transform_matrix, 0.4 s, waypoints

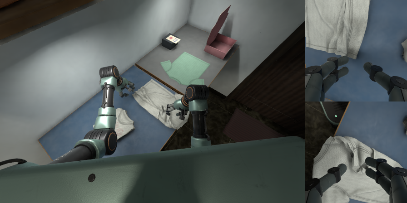R 385 -159 902, 6 25 -97, 25 93 26, 34, tips 0 -26 146, 12 25 147, -12 25 146. L 580 101 877, 16 -24 -96, -68 67 -29, 27, tips 0 23 146, 12 -22 146, -12 -22 147. Base. Camera 119 -6 1540, 49 -5 -87, -11 -99 0
right matrix: -0.965 0.254 0.064 0.385 0.262 0.933 0.248 -0.159 0.003 0.257 -0.966 0.902; gripper: 0.034; thumb: 0.000 -0.026 0.146; index: 0.012 0.025 0.147; middle: -0.012 0.025 0.146
left matrix: -0.714 -0.680 0.165 0.580 -0.698 0.674 -0.243 0.101 0.054 -0.289 -0.956 0.877; gripper: 0.027; thumb: 0.000 0.023 0.146; index: 0.012 -0.022 0.146; middle: -0.012 -0.022 0.147
base: 0.000 0.000 0.000

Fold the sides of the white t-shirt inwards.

right matrix: -0.965 0.256 0.055 0.387 0.262 0.932 0.250 -0.160 0.013 0.256 -0.967 0.889; gripper: 0.026; thumb: 0.000 -0.022 0.145; index: 0.012 0.021 0.146; middle: -0.012 0.022 0.146
left matrix: -0.717 -0.681 0.151 0.587 -0.695 0.677 -0.242 0.092 0.063 -0.279 -0.958 0.870; gripper: 0.017; thumb: 0.000 0.017 0.145; index: 0.012 -0.018 0.146; middle: -0.012 -0.016 0.146
